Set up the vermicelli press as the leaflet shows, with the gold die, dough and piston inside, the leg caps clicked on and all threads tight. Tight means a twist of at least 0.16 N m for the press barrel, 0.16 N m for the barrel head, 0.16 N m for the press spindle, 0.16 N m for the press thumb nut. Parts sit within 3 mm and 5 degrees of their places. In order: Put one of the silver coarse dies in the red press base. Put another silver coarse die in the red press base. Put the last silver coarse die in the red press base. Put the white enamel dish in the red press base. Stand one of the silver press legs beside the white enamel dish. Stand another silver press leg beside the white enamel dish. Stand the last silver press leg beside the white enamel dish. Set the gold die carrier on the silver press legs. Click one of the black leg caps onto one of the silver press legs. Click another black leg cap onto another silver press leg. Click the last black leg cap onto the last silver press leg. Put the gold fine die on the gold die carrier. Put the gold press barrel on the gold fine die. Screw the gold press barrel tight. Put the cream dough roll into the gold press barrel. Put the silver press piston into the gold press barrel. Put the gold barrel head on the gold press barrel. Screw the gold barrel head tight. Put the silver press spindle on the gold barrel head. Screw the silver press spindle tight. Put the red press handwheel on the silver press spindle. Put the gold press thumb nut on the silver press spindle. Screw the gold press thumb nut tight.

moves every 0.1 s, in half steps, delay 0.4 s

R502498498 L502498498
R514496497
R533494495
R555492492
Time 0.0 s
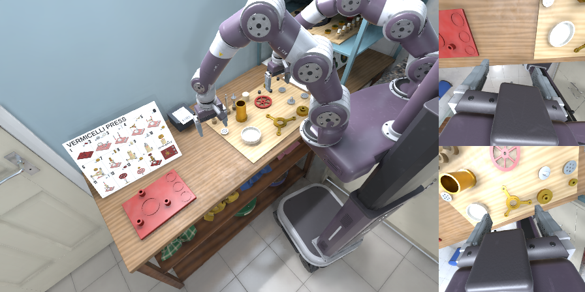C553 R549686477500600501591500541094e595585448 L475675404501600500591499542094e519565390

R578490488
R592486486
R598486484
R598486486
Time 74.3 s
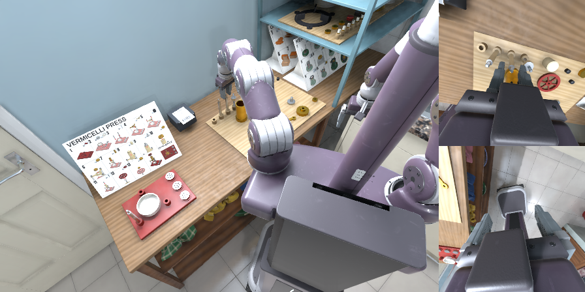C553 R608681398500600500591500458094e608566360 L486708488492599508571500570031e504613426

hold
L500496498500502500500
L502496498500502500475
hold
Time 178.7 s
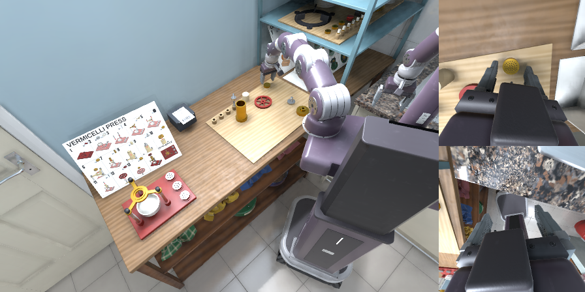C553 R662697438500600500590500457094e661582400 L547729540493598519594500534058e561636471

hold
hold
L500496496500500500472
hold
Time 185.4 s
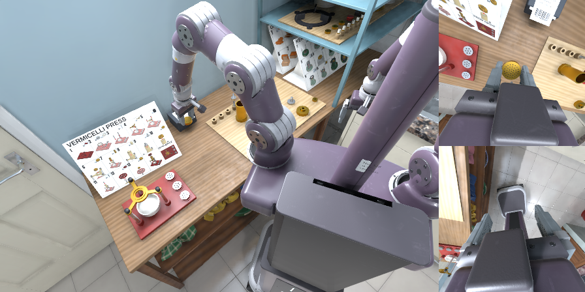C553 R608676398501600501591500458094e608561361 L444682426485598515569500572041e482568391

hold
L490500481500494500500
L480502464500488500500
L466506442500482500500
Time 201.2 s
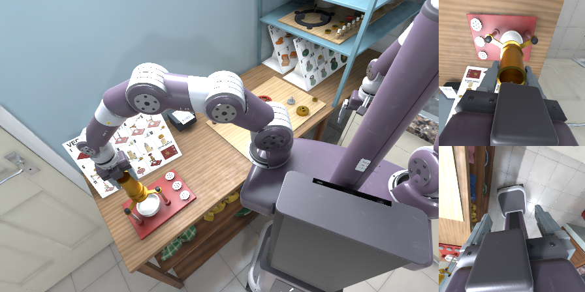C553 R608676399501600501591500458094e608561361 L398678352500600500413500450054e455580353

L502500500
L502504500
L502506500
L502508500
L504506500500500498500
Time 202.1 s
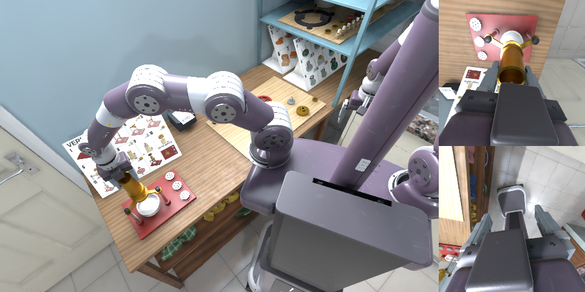C553 R608676399500600501591500458094e608561361 L398681353501600500413500450054e454582353

L504506500
L502506500
L502504498
L502496500
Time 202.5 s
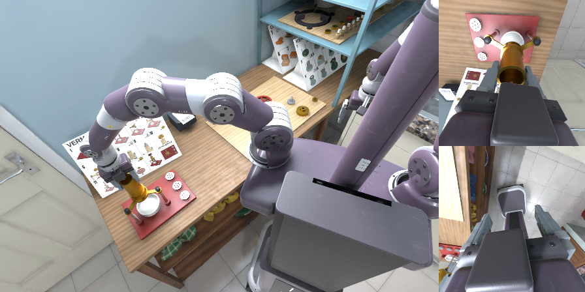C553 R608676399500600501591500458094e608561361 L398683353501600500413501450054e453583353

L502496500
hold
hold
hold
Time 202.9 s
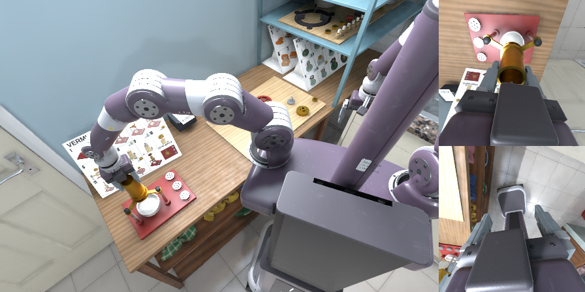C553 R609676399500600501591500458094e608561361 L398684353501600500413501450054e453584353

hold
hold
L502496500500542500500
L504498498500586500500
L504498498500600500500
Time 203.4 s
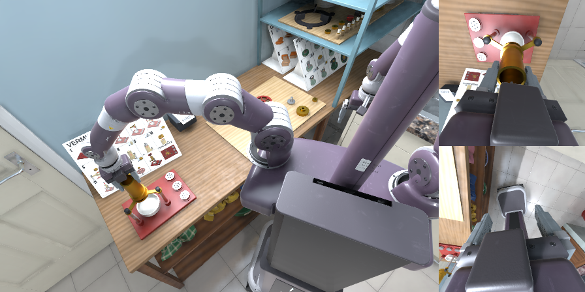C553 R609676399500600501591500458094e608561361 L398684353501600500413500450054e453584353

L502498500500600500500
L502498500500600500500
L504498500500602500500
L504498498500600500500
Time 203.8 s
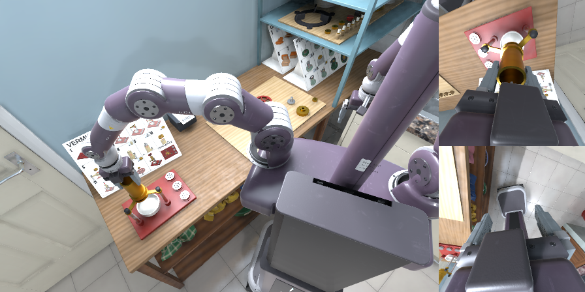C553 R609676399500600501591500458094e608561361 L398684353500600500400500499054e453584353

L502498498500600500500
L502498500500600500500
L504498500500600500500
L504498498500602498500
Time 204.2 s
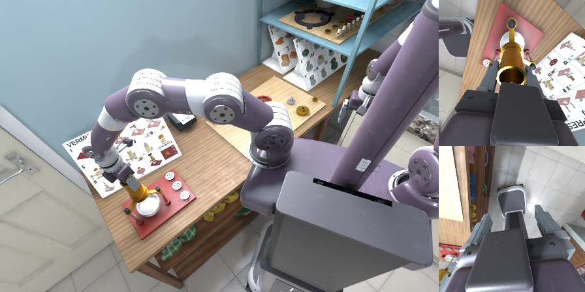C553 R609676399500600501591500458094e608561361 L398684353500600500435500576054e453584353

L502498498500602498500
L502498500500600500500
L502498500500600500500
L502498500500600500500
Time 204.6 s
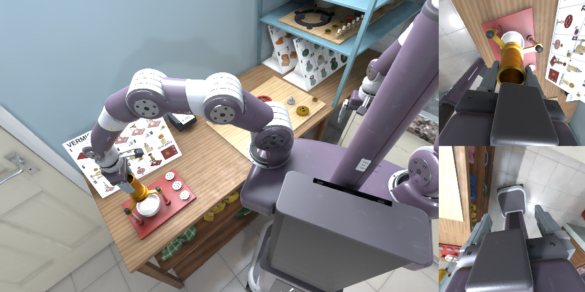C553 R609676399500600501591500458094e608561361 L398684353500600500497500600054e453584353

L502498498500600500500
L502498498500602498500
L502498498500602498500
L504498500500600498500
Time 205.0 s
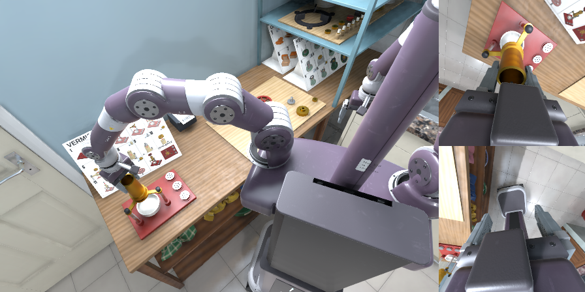C553 R609676399500600501591500458094e608561361 L398684353500600500567500574054e453584353

L504498500500600500500
L502498500500600498500
L502498498500602498500
L504498498500600498500
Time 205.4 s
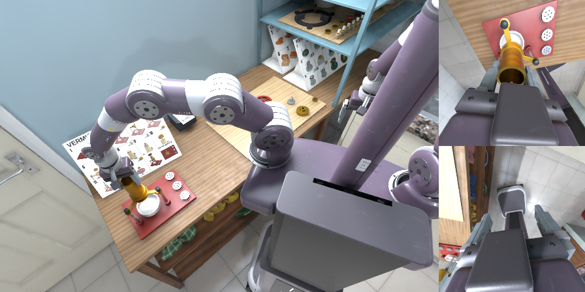C553 R609676399500600501591500458094e608561361 L398684353501600500600499506054e453584353

L504498500500600498500
L502498500500602498500
L502498498498594500500
L502498498498558500500
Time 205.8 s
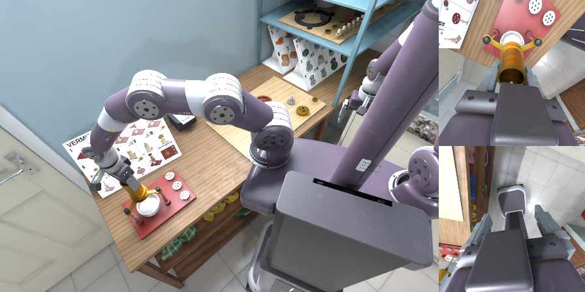C553 R609676399500600501591500458094e608561361 L398684353501600500576500435054e453584353

hold
hold
hold
L504500500498500500515
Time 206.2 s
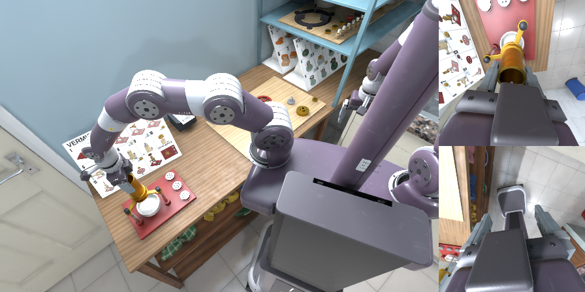C553 R609676399500600501591500458094e608561361 L398684353501600500522500402054e453584353

L504498500498494500513
L502496498498456500500
L502496498500418500500
L502498500500402500500
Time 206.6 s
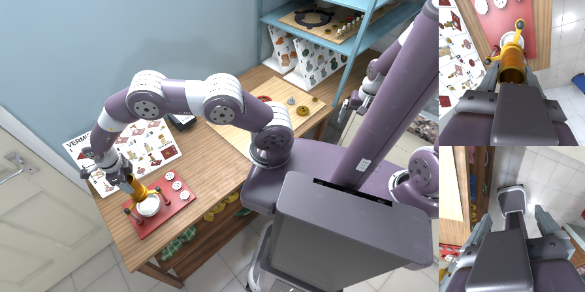C553 R609676399500600501591500458094e608561361 L398684353501600500522500402068e453584353

L502498500500398500500
L502498500500398500500
L502498498500398500500
L502498500498398500500
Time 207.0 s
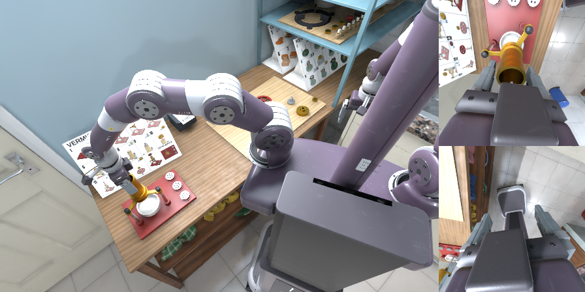C553 R609676399500600501591500458094e608561361 L398684353501600500574499432067e453584353

L502498500498396500500
L502498500500396500500
L502498498500398500500
L502498500500398500500
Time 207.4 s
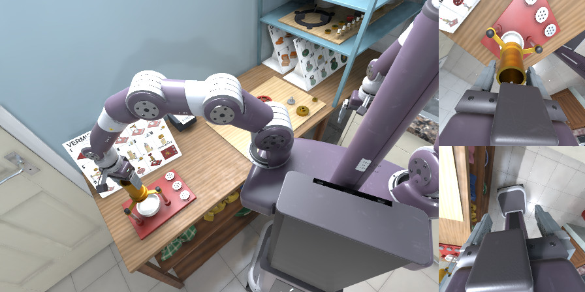C553 R609676399500600501591500458094e608561361 L398684353501600500600499504067e453585353

L504498500500398500500
L504498500500398502500
L502498500500398502500
L502498500500398500500
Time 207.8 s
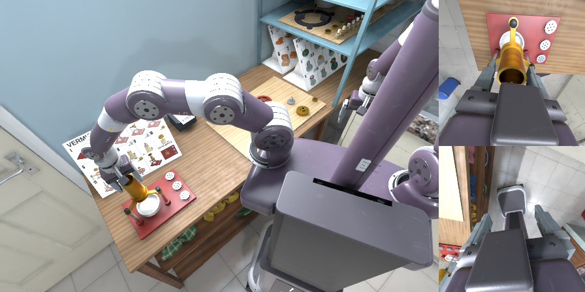C553 R609676399500600501591500458094e608561361 L398684353501600500575499567067e453585353

L502498500500398500500
L502498498500398500500
L502498498500398500500
L502498500500398500500
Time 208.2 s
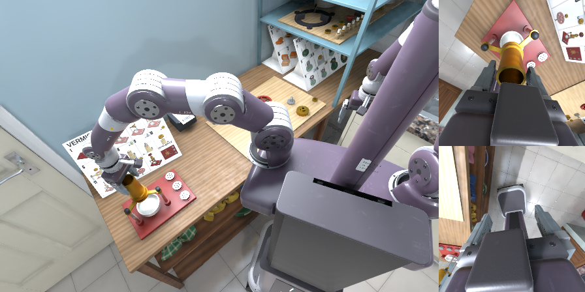C553 R609676399500600501591500458094e608561361 L398684353500600500496500600067e453584353

L502498500500398500500
L502498500500398500500
L502498498500398502500
L502498498500398502500
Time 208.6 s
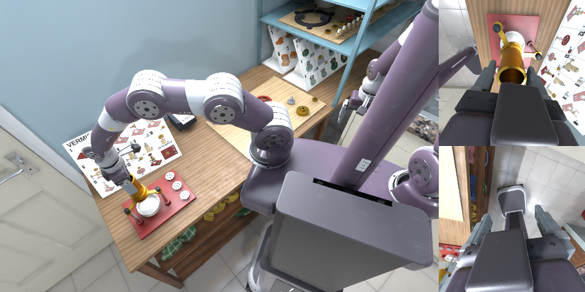C553 R609676399500600501591500458094e608561361 L398684353501600500434500575067e453584353

L504496500500398500500
L504498500500398500500
L502498500500398500500
L502498500500398500500
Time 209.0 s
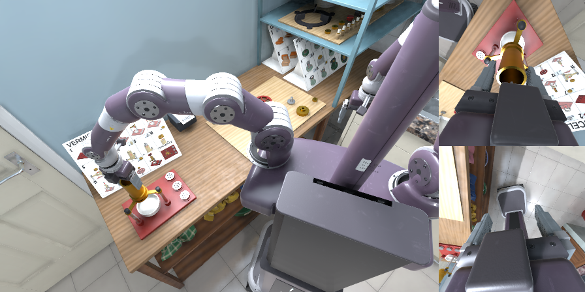C553 R609676399500600501591500458094e608561361 L398684353500600500400500507067e453584353

L502498498498398500500
L502498498498398502500
L502498500500406502500
L502498500500442500500
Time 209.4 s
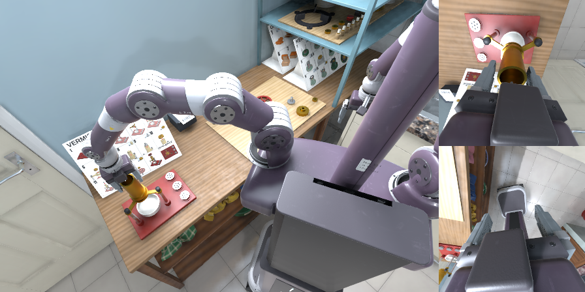C553 R609676399500600501591500458094e608561361 L398684353501600500425501434067e453584353

L502498500500480500500
hold
L502498498500500500475
L504498498
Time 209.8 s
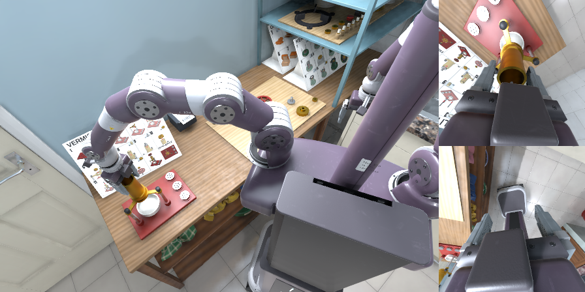C553 R609676399500600501591500458094e608561361 L398684353501600500480500402067e453585353

hold
hold
L502498500
hold
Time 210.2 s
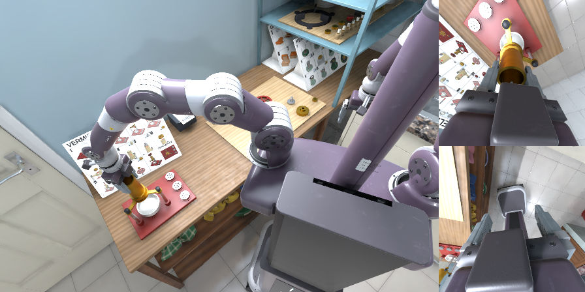C553 R609676399500600501591500458094e608561361 L398684353501600500480500402054e453584353

hold
L502498500500544500500
L502498498500588500500
L502498498500602500500
L502498500500600500500
L502498500500602500500
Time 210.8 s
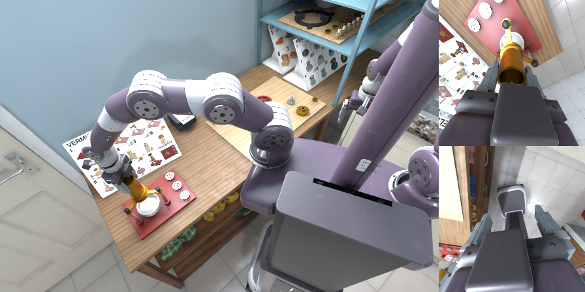C553 R609676399500600501591500458094e608561361 L398684353501600500458500409054e453584353

L502498498500602500500
L502498500500602500500
L502498500500602500500
L502498500500602500500
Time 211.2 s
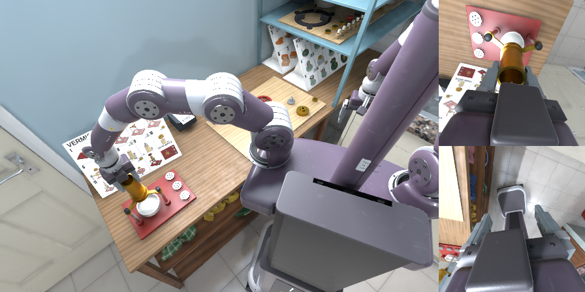C553 R609676399500600501591500458094e608561361 L398684353500600499410500456054e453584353

L502498500500602498500
L502498500500602498500
L502498500500602498500
L504498500500602498500
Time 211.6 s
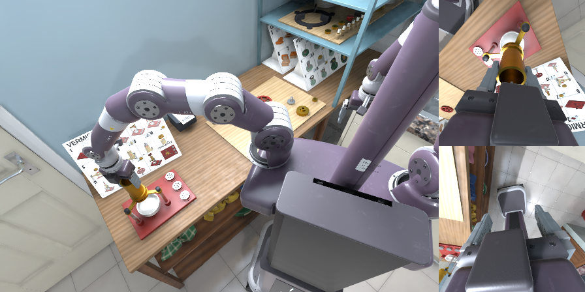C553 R609676399500600501591500458094e608561361 L398684353500600500409500541054e453584353

L504498500500602498500
L502498500500602500500
L502498500500602500500
L502498500500602500500
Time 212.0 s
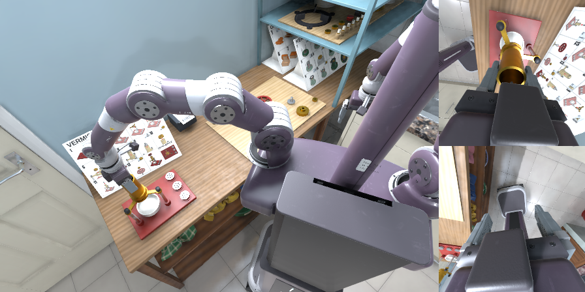C553 R609676399500600501591500458094e608561361 L398684353500600500464500593054e453584353

L504498500500602498500
L504498500500604498500
L504498500500602500500
L504498500500602500500
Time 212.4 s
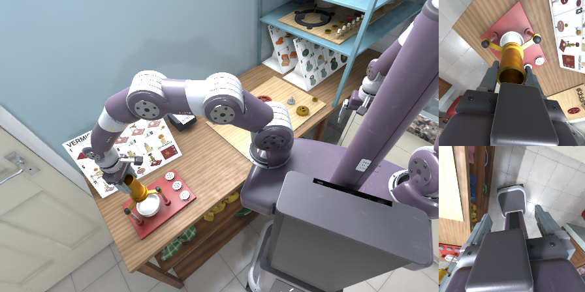C553 R609676399500600501591500458094e608561361 L398684353500600500540500592054e453585353

L502498500500602498500
L502498500500602498500
L504498500500602500500
L504498500500602500500
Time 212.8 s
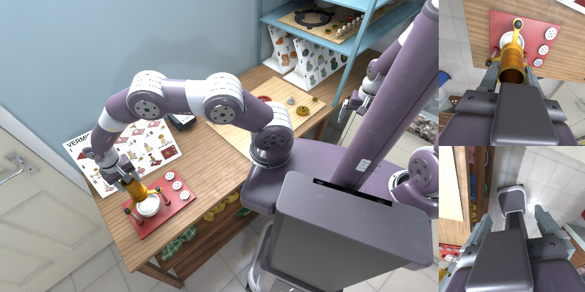C553 R609676399500600501591500458094e608561361 L398684353501600500593499536054e453585353

L504498500500602498500
L504498498500602498500
L504498498500604498500
L504498498500602498500
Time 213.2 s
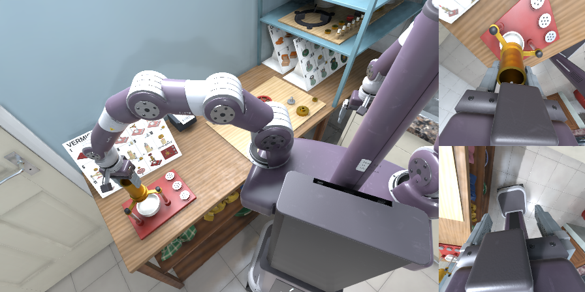C553 R609676399500600501591500458094e608561361 L398685353501600500595499470054e453585353

L504498500498596500500
L504498500498560500500
hold
L502498498
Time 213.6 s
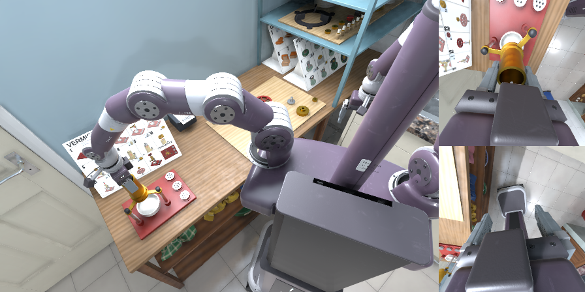C553 R609676399500600501591500458094e608561361 L398685353501600500538500407054e453585353

hold
L502498498500500500514
L502498500498500500513
L502498500498500500500
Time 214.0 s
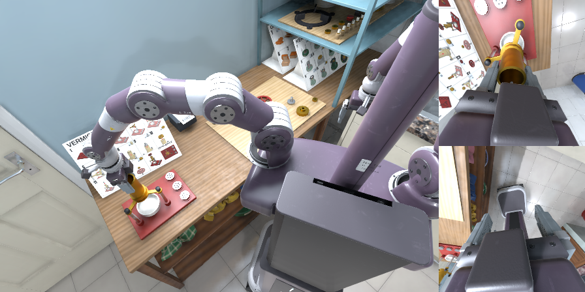C553 R609676399500600501591500458094e608561361 L398685353501600500521500402054e453585353

hold
L502498498500494500500
L502498498500460500500
L502498500500424500500
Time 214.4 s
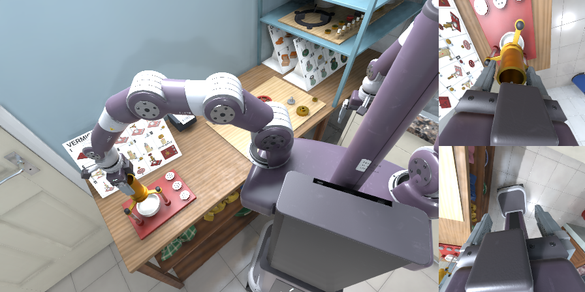C553 R609676399500600501591500458094e608561361 L398685353501600500521499402067e453585353

L502498500500408500500
L502498500500404500500
L502496498500404500500
L502496498500404500500
